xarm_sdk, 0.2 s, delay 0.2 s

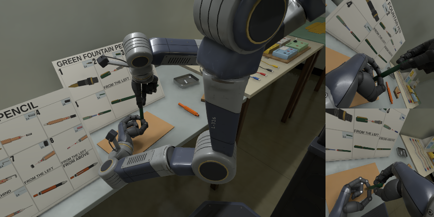R 409 166 174, -8 10 -99, 70 -70 -13, 4, tips 16 35 124, 25 53 126, 7 55 125, -10 43 56, -22 42 51. L 408 159 99, 3 -100 5, -99 -3 10, 0, tips 18 -35 106, 19 -55 108, 6 -45 63, -10 -43 57, -20 -38 54. Base. Camera -101 520 611, 60 -53 -60, -66 -75 0
right.set_servo_cartesian([409.0, 166.4, 173.9, -172.6, -0.5, 44.7])
right.set_gripper_position(37)
right.move_thumb(15.7, 34.8, 124.4)
right.move_index(24.6, 53.2, 125.6)
right.move_middle(6.7, 54.9, 125.3)
right.move_ring(-9.9, 43.0, 55.8)
right.move_little(-21.8, 41.5, 51.1)
left.set_servo_cartesian([407.9, 158.5, 98.9, 62.4, -83.2, 29.5])
left.set_gripper_position(1)
left.move_thumb(17.8, -35.0, 106.0)
left.move_index(19.4, -55.3, 108.3)
left.move_middle(6.4, -44.9, 62.9)
left.move_ring(-9.8, -42.8, 56.8)
left.move_little(-20.1, -38.1, 54.0)
base.move(0.0, 0.0, 0.0)

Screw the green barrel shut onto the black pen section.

right.set_servo_cartesian([410.2, 167.0, 174.1, -172.6, -1.9, 56.8])
right.set_gripper_position(39)
right.move_thumb(15.6, 33.7, 124.5)
right.move_index(24.6, 54.2, 125.6)
right.move_middle(6.6, 55.9, 125.3)
right.move_ring(-10.0, 43.3, 55.6)
right.move_little(-21.4, 41.5, 51.1)
left.set_servo_cartesian([408.1, 158.8, 98.3, 62.7, -83.1, 29.1])
left.set_gripper_position(0)
left.move_thumb(19.7, -53.8, 95.5)
left.move_index(22.3, -38.5, 95.7)
left.move_middle(6.4, -45.0, 63.5)
left.move_ring(-10.2, -42.3, 56.7)
left.move_little(-19.3, -38.1, 54.4)
base.move(-0.2, -0.2, 0.0)
